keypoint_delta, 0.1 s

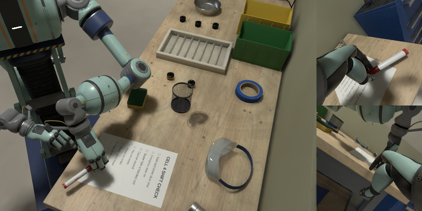R -315 934 575, 52 84 -16, 80 -54 -26, 42, tips 15 8 125, 15 86 126, 6 43 74, -10 40 66. L -194 880 474, 1 100 1, -64 0 77, 13, tips 15 -33 124, 21 -61 126, 4 -61 125, -12 -56 122. Camera 1830, 2 77 64, 100 -2 0

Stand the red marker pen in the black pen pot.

R500500500503497499496502502t500500500i500500500m500501500r500500500 L507453508522500502506500521t501485495i500511497m500506498r500500500
